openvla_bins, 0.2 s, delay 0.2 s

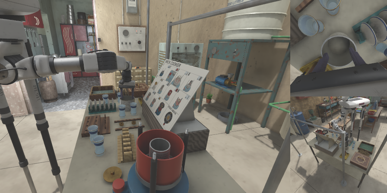R -130 3 1063, -2 94 35, -100 -4 4, 66. Base. Camera 471, 2 -94 -35

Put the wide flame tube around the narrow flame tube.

128 129 129 128 128 128 207 128 128 128
